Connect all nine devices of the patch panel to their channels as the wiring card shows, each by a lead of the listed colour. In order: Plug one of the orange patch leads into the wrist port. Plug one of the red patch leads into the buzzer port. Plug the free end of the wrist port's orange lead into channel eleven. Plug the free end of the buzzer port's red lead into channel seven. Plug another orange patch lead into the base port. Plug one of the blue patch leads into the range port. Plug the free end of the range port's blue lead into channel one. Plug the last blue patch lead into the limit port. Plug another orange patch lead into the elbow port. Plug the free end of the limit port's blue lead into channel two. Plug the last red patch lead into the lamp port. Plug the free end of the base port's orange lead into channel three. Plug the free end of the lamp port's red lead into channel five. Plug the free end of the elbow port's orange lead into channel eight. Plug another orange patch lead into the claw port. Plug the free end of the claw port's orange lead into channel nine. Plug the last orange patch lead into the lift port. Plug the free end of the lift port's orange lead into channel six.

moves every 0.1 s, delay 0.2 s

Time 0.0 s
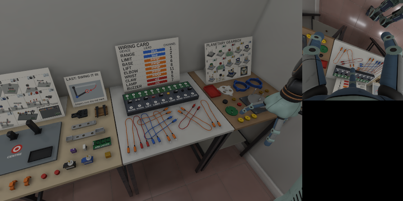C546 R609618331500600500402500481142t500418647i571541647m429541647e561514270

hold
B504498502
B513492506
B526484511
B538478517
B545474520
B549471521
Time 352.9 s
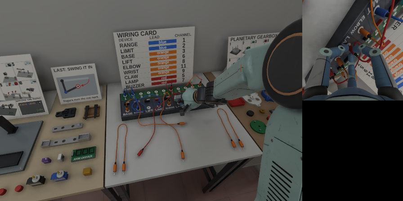C546 R538636380470575559470434568013t500480647i511502643m488503644e550523286

R500500500i496499498m504499498
R500497501t500499500i501501500m499501500
R500495501m499501500
R500495501i501502500
R500496500i500501500m500501500
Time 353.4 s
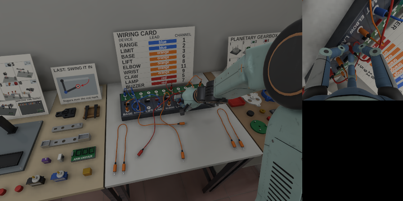C546 R538635380470575559469434569015t500480647i512502643m487503644e550523285

hold
R500499500i502502501m498503501
Ri503505502m497504502
Ri504506503m496505502
Rm497504502
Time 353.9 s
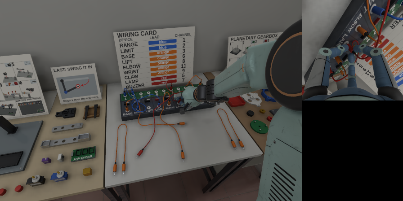C546 R538633381470575559470434569017t500479647i513504644m486505644e550522284

Ri503503502m498503501
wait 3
Rm500501500
hold
hold
Rt500503500i487493496m513493496
Ri483491491m517490491
Rt500503500i483491490m516490490
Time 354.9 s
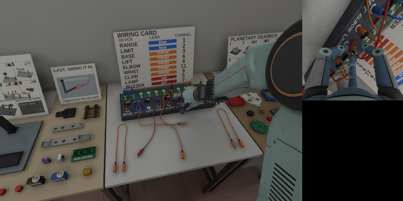C546 R538633381470575559470434569025t500479647i517509647m483510646e550522284

Ri484491489m516491489
Rt500504499i483493488m516492488
Rt500506498i483494488m516493488
Rt500508498
Rt500509497i483495489m516494489
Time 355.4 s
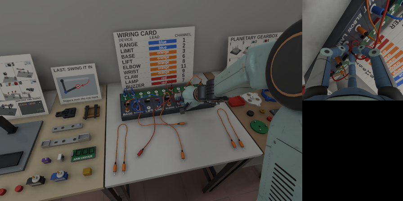C546 R538633381470575559469434569009t500481647i508502642m492503642e550522284

Rt500511496
Rt500512496
hold
hold
R499502503
R498505504
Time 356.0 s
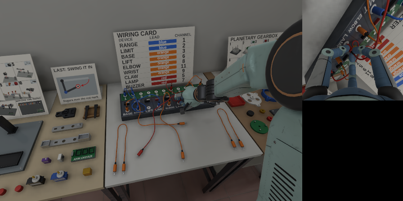C546 R538634380470575558469434569008t500483647i508503642m492504642e550522284

R498507504t500500499
R498510504t500499499
R498511504t500498498
R498511503t500499499i484492489
Rt500501500i483493489
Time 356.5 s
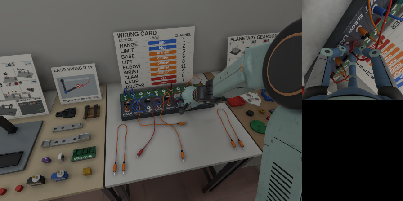C546 R538635381470575559469434569008t500482646i508504642m492505642e550523286

R499505502t500503501
R500502501
R500499500
Rt500503501
R500500501t500505500
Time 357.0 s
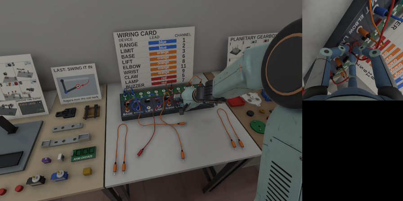C546 R538635381470575559469434569009t500481646i508504642m492504642e550523286

Rt500507499
Rt500509498
Rt500510497
Rt500511496
Rt500497499i504504502m495504503
Rt500496498i513508505m487508505
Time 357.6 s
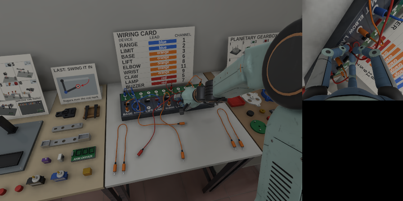C546 R538635381470576558469435569008t500482648i508504643m491504642e550523285

Rt500495498i515509505m486509505
Rm490506503
R500499500t500498500i503501501m498501501
R501494498t500501501i498499500m502499500
R502489495i497498499
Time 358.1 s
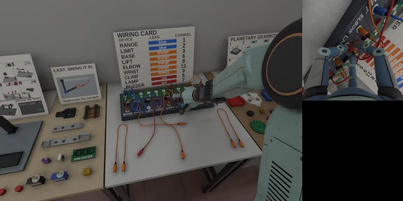C546 R538635381470575559469434569031t500478646i521512647m479512647e550523286

R504484492
R504479489499498499500
R502478486498493498500
R499481485496488496500
R496487485493483494500
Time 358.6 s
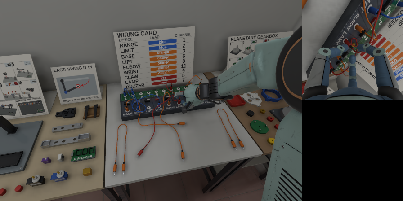C546 R539628378470575558468434569027t500479647i519511647m481511647e550520279

R493492486491479492500
R492496487490478489500
R491499487489479486500
R491501488489480484500
R491502489489481484500
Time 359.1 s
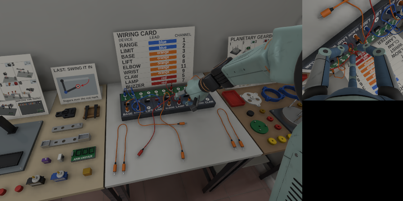C546 R536621369464586537439449561027t500479647i519511647m481511647e550517275

R492504490489483482500
R492506490490484481500
R491506490491485479500
R492507491492486479500
R492509491493486478500
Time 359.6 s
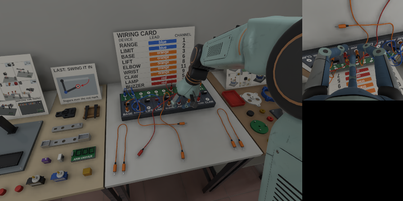C546 R532623362487599508410484541027t500479647i519511647m481511647e546520280

R492510491494487477500
R492511491496487477500
R492511491497487477500
R492512491498487477500
R493513491498487476500
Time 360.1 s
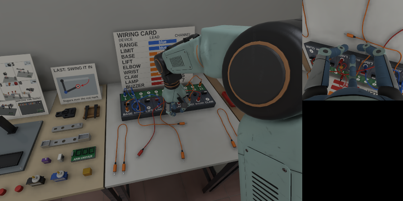C546 R529628357528596498405528516027t500479647i519511647m481511647e537525286

R494516492499488478500
R496517494500490482500
R500518496500493488500
R502517498500496494500
R502511499
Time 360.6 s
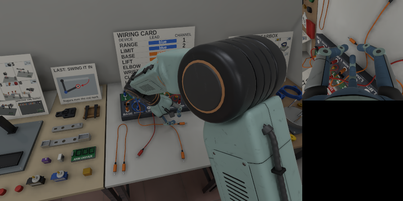C546 R527635353564577506423564494027t500479647i519511647m481511647e524533291

hold
R500501499500500500500
hold
R500500500
hold
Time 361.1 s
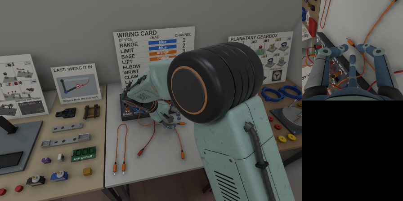C546 R527640352568573508427568492027t500479647i519511647m481511647e522535293

hold
R508504503500501498500i499500500m502499500
R515507505500502497500t500504498i494497497m506496497
R518508506500502497500t500501500i499500500m501499500
R518509506500502497500t500505498i494496497m507496497
R512510504500501498500t500509497i490494495m511494495
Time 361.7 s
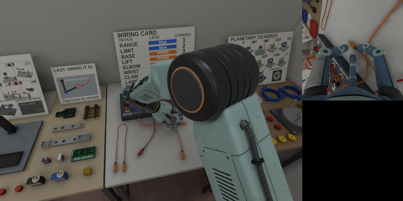C546 R532642354570571507429570493022t500481646i516509646m484509646e522537295

R507511502t500499501i502501501m499501501
R504509500t500501500i499499500m501499499
R502507500t500495503i507505505m492505504
R501505500i503503502
R500503500i503503502
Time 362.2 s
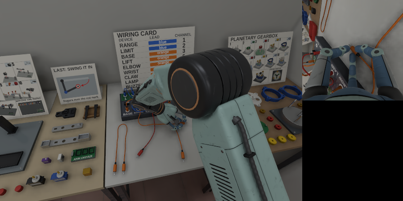C546 R537647355572570506431572494015t500484645i513507645m488507645e522540299

Rt500499500i503504502m496504502
Ri504505502m495505502
hold
Ri505506503m494506503
Ri505507503m494507503
Ri490496499m509496499
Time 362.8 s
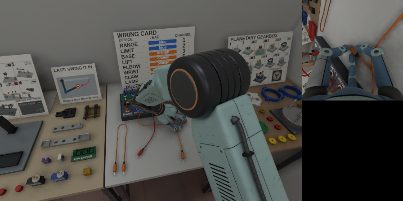C546 R537648355572570506431572494018t500481647i514506645m486507645e522540299

Ri484492491m516492491
hold
Ri487496492m513496492
Ri488501494m512500494
Rm512501495
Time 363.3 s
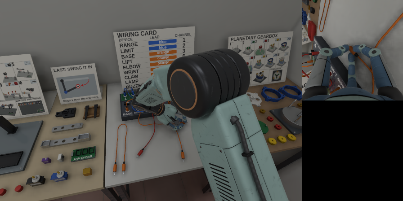C546 R537648355572570506431572494012t500481647i511501644m488502644e522541299

Ri489502495
R500500500
hold
hold
R500493500
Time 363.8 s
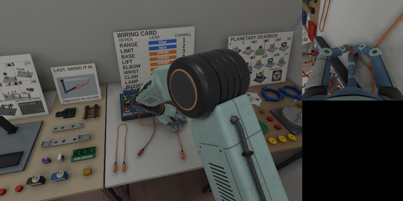C546 R537648355571570506431572494013t500481646i511503644m488503644e522541299

R499485501501501501500
R496476504502503506500
R493468507503504511500
R489462511505506517500
R485460514506508523500
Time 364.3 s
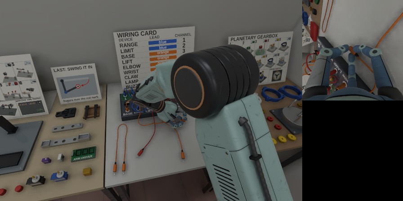C546 R536642356569572506428569496013t500481646i512503644m488503644e524537296

R483461516506508526500
R482464518506507526500
R481467519506506526500
R481470520506505526500
R479474521507505527500
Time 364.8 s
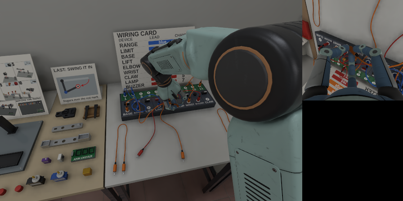C546 R527622364535593508407534513013t500481646i511503644m488503644e534525286

R477477522507504527500
R476482522506504527500
R474488524506504528500
R472496526506505528500
R471504527506506527500
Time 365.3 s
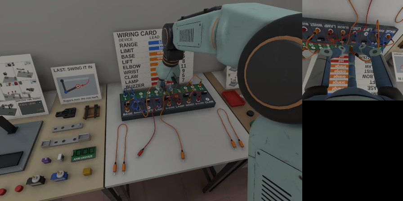C546 R514608376488597519404484523013t500481646i512503644m488503644e541522282

R470513529505507526500
R470521529504509524500
R473529526502509521500
R475536522501509517500
R482538516501507512500
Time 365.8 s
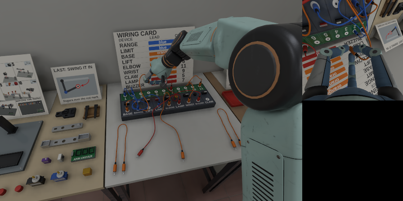C546 R497611392448579533427439531013t500481646i511503644m488504644e542528291

R489537509500504507500
R495531503500502503500
R498524501
R499512500
hold
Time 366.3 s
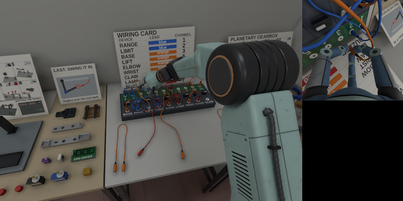C546 R488629399438568540443427537013t500481646i511503644m488504644e539538302

hold
hold
hold
R501504500498500501500
R502507500496500501500
R502506500
